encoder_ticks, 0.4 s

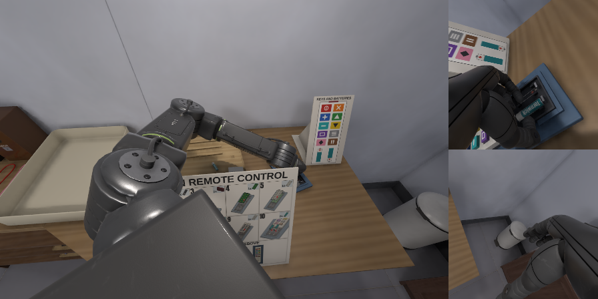R joints 123 49 -98 114 83 -81 66, 505 -161 380, 0 0 -100, 100 0 0, 81, tips 13 -10 103, 18 89 104, 3 89 105, -11 90 102, -24 88 86. L joints 56 53 -84 108 30 -55 60, 516 191 23, 1 4 -100, -98 19 0, 14, tips 14 -19 91, 15 -56 92, 5 -36 61, -8 -34 54, -18 -33 49. Torso joints 693. Base. Head 53 49. Camera 101 62 600, 39 52 -76, 80 -61 0
3446,2606,931,3345,2990,1128,2796,81,13,-10,103,18,89,104,3,89,105,-11,90,102,-24,88,86,2689,2649,1094,3278,2393,1418,2726,14,14,-19,91,15,-56,92,5,-36,61,-8,-34,54,-18,-33,49,693,0,0,2048,2648,2609

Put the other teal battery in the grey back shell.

3446,2606,931,3345,2990,1128,2797,81,13,-10,103,18,89,104,3,89,105,-11,90,102,-24,88,86,2709,2773,1111,3399,2446,1407,2710,12,14,-22,91,15,-55,92,5,-36,62,-8,-34,55,-17,-33,50,693,0,0,2048,2648,2609
